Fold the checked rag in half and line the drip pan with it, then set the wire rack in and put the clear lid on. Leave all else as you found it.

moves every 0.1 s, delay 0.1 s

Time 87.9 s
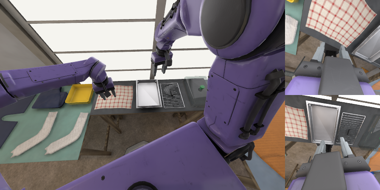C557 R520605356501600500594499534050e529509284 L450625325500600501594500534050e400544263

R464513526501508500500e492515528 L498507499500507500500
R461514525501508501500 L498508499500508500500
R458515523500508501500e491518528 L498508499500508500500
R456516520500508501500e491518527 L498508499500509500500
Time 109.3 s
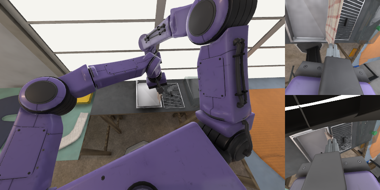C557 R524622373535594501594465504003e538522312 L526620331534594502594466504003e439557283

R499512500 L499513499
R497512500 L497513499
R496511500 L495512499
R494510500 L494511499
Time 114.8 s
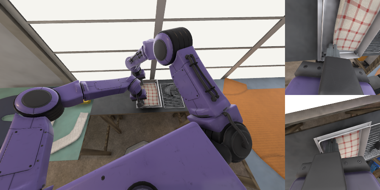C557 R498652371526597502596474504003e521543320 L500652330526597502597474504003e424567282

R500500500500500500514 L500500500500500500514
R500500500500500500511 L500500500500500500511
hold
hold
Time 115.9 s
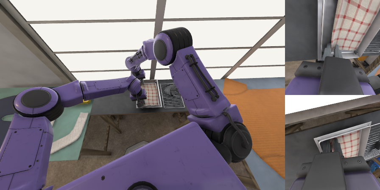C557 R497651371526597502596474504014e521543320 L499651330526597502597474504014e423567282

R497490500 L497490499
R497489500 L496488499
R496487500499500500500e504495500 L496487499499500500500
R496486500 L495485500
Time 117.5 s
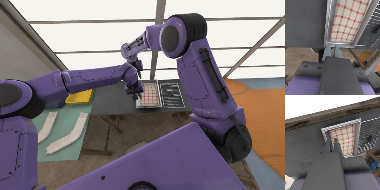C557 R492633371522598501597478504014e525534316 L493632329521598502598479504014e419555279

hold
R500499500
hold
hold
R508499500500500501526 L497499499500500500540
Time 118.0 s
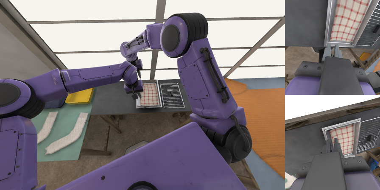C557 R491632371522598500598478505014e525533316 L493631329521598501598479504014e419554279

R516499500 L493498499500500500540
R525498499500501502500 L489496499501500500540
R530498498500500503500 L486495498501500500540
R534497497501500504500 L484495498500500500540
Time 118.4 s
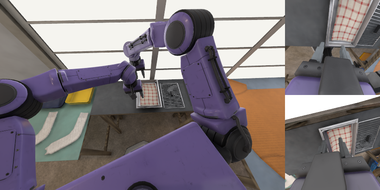C557 R497631371520598500598480504040e529530316 L490630329521598502598479504054e417554278

R537498496500500504500e532484498 L483495497
R540498495500500504500 L481494498
R542498493500500504500 L480494498500500500500
R544499491500500504500 L479493498
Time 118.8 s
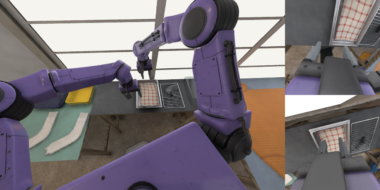C557 R509631370515599501599485504040e539525315 L485628328521598501598479504094e413552275

R545499489500500504500 L478493497
R545499488500500504500 L477492498
R546500487500500504500 L476492497
R548502484500500504500 L476492498
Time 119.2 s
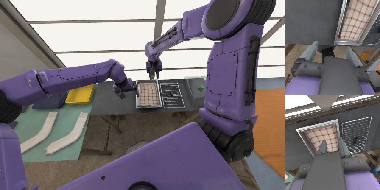C557 R523630367511599501599489504040e550520312 L478626327521598502598479504094e408551272

R549504479499500505500e543490487 L475493497500501500500e485492488
R550507474499500505500 L475493497
R549510470499500504500 L476492497
R546513469500500504500 L477492496
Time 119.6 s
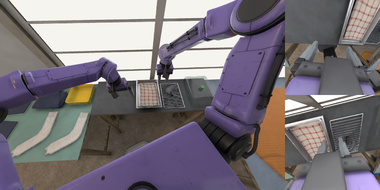C557 R538632361506600501600494505040e563517308 L471624327521598502598479503094e403549268

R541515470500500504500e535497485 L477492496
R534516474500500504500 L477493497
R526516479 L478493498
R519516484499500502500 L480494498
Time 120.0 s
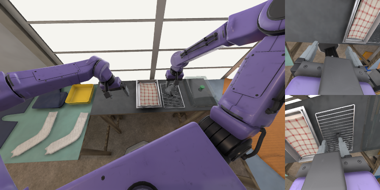C557 R549636353501600501600499505040e573517304 L464621326521598502598479503094e398548265

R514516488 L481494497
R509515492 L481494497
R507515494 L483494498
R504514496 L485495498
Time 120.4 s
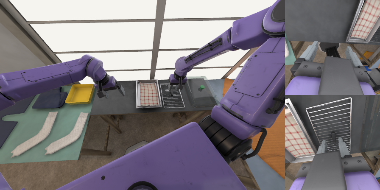C557 R553641350500600500600500505040e575518305 L458620325521598502598479503094e395547261

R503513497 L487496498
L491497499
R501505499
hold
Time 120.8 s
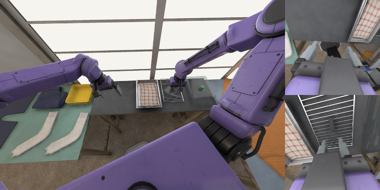C557 R554644349501600500600499504040e574519307 L455619324521598502598479503094e394547259

L499500500
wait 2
R500500506
R500501512
R500501519
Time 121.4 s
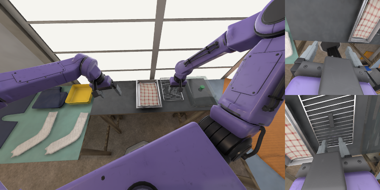C557 R554645350501600500600499504040e574520308 L455619324521598502598479503094e394547259

R500502523
R500502525
R500503525
R500503522
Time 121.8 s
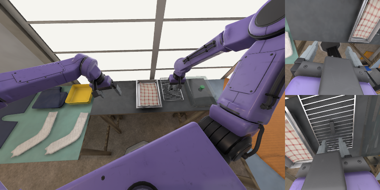C557 R554645356501600500600499504040e574523311 L455619324521598502598479503094e394547259

R500504519
R500506514e502510509
R499509511
R499512508
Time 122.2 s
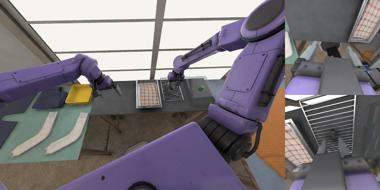C557 R554647362501600500600499505040e574526314 L455619324521598502598479503094e394547259

R500514506
R500515504
R500513503
R500510501
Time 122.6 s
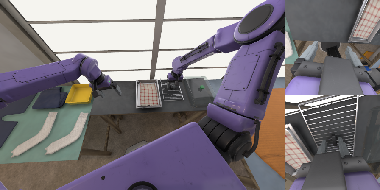C557 R553651364501600500600499504040e574529317 L455619324521598502598479503094e394547259

hold
R500502500
hold
hold
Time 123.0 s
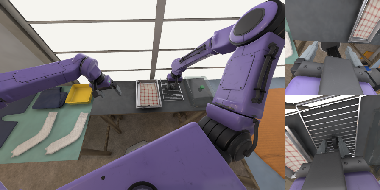C557 R553653364501600500600499504040e573530318 L455619324521598502598479503094e394547259

R502500500
R504500500
R505500500
R505500500
R504500500
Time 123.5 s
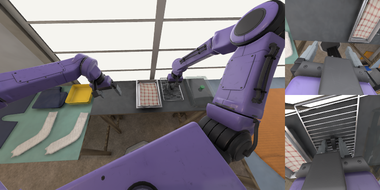C557 R555653364501600500600499504040e574530318 L455619324521598502598479503094e394547259

hold
hold
hold
hold
R500500500500500500460
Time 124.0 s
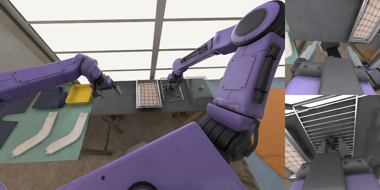C557 R555653364501600500600499505040e575530318 L455619324521598502598479503094e394547259

hold
hold
hold
hold
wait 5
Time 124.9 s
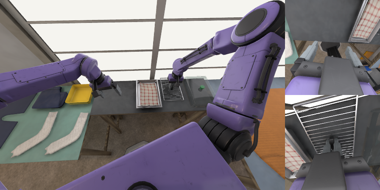C557 R555653364501600500600499505014e575530318 L455619324521598502598479503094e394547259

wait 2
R500496500
R500491500
R500487499
R500484499
R499482498
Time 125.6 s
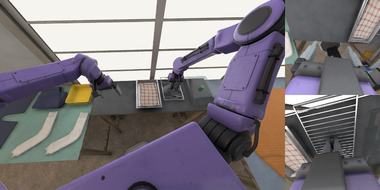C557 R555651364500600500600500504014e575529317 L455619324521598502598479503094e394547259

R499481499
R498481498
R498482498
R497483497
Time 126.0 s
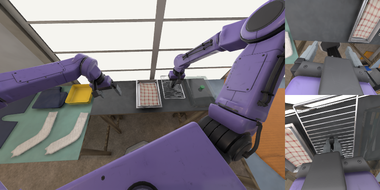C557 R555644364501600500600499504014e575525313 L455619324521598502598479503094e394547259

R497484497e503492490
R495485495
R491487494
R482488492
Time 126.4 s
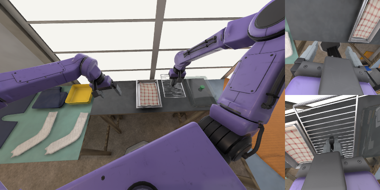C557 R554640362501600500600499505014e576523310 L455618324521598502598479503094e394547259

R472489490
R462490488
R455492486
R452494485e473492500
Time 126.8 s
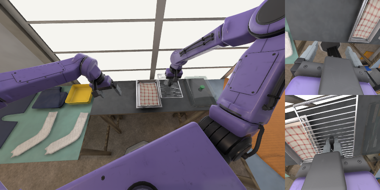C557 R544637359501600500600499504014e570519309 L455618324521598502598479503094e394547259

R452497485
R452498486
R452500486
R452501487
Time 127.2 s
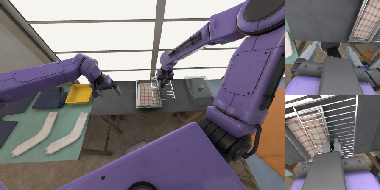C557 R529636355501600500600499504014e561518309 L455619324521598502598479503094e394547259

R453502488
R456503490500499500500
R461504491
R470504493e482504503
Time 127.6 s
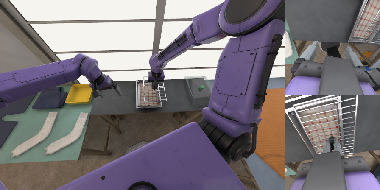C557 R516637351501600500600499505014e551518310 L455619324521598502598479503094e394547259

R478504494
R485504496
R490506497
R494507498
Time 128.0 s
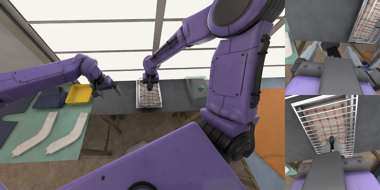C557 R510638350501600500600499505014e547519311 L455618324521598502598479503094e394547259

R496508499
R497508500
R498508500
hold
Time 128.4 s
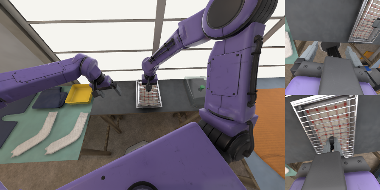C557 R509641350501600500600499505014e546520312 L455618324521598502598479503094e394547259

hold
hold
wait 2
R500501499
R500502499
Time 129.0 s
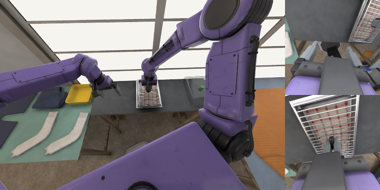C557 R509642350501600500600499505014e545521312 L455618324521598502598479503094e394547259

R500504499
R500504499
R500505500
R500505500
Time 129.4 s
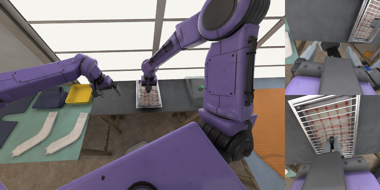C557 R509643349501600500600499505014e544521313 L455618324521598502598479503094e394547259

R500505500
R500504500
R500504500
R500504500
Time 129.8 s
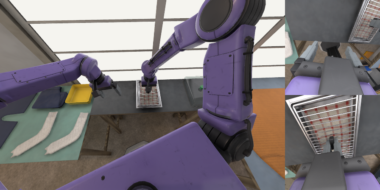C557 R509645350501600500600499505014e544522313 L455618324521598502598479503094e394547259

R500504500
R500504499
R500504499
R500505499
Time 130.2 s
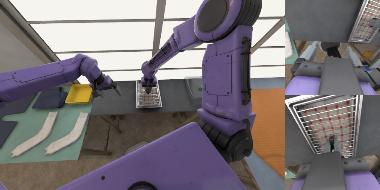C557 R509646349501600500600499505014e543523314 L455618324521598502598479503094e394547259

R500505500
R500504500
R500504500
R500504500
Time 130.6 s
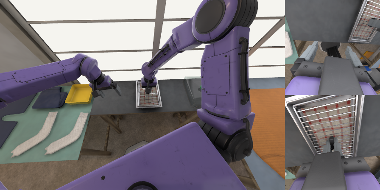C557 R509647350501600500600499505014e543524315 L455618324521598502598479503094e394547259

R500500500
hold
hold
hold
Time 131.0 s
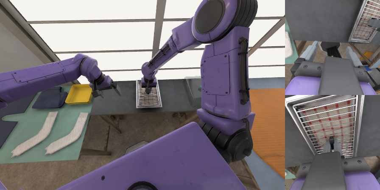C557 R509647350501600500600499505014e543524315 L455619324521598502598479503094e394547259

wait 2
R500500500500500500540
R500500500500500500540
R500500500500500500526
hold
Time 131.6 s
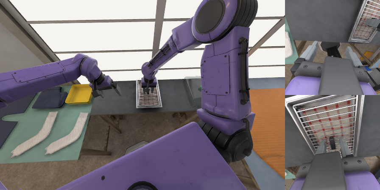C557 R509647350501600500600499505054e543524315 L455618324521598502598479503094e394547259

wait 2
R500499499
R500497500
R500495500
R500493500
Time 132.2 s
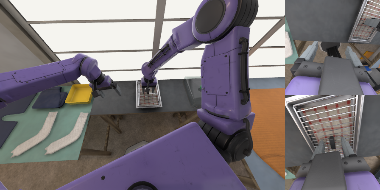C557 R509647350501600500600499505056e543523314 L455618324521598502598479503094e394547259

R500491499
R501490499
R501490499
R501489500
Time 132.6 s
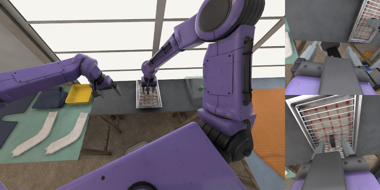C557 R509644349501600500600499505056e544522313 L455618324521598502598479503094e394547259

R501488500
R501487500
R501487500
R502486500
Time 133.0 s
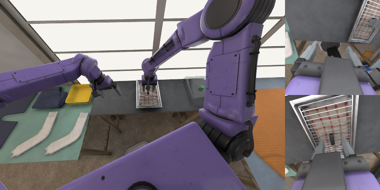C557 R509640349501600500600499505056e546520311 L455618324521598502598479503094e394547259

R506485500
R512483500
R520482501
R528480501
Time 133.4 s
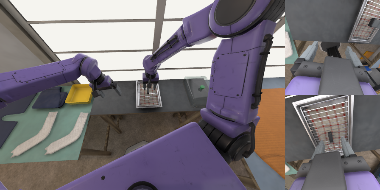C557 R512636350501600500600499505056e549517309 L455619324521598502598479503094e394547259

R536479501
R544480501
R549482501500501500500
R552485500e540493483
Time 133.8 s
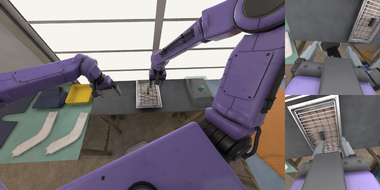C557 R522630350501600500600499505056e556514305 L455619324521598502598479503094e394547259

R553489500
R554493501
R556497501
R559499502
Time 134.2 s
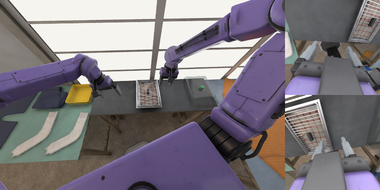C557 R540627351500600500600500504056e571513299 L455619324521598502598479503094e394547259

R563500501
R568501501e522500485
R571501501e508497487
R573501501e497495490
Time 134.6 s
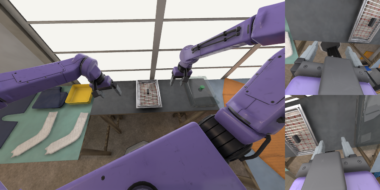C557 R559627351500600500600500505056e579513295 L455619324521598502598479503094e393547259

R573499501e495496494
R570499502e499498497
R566499502e504501500
R561500502
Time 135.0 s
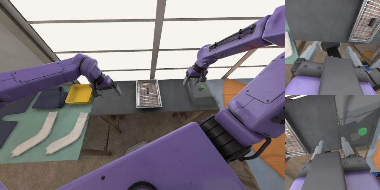C557 R581627352500600500600500505056e579512293 L455618324521598502598479503094e394547259

R555500501e510505502
R547500501
R539499500e503504504
R529500500
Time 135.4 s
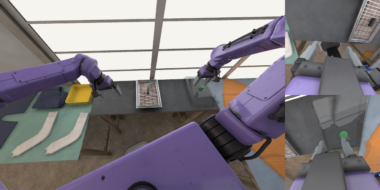C557 R596627353500600500600500505056e583514293 L455619324521598502598479503094e393547259

R522500500e498502506
R516502501
R513504501e497502508
R510507501
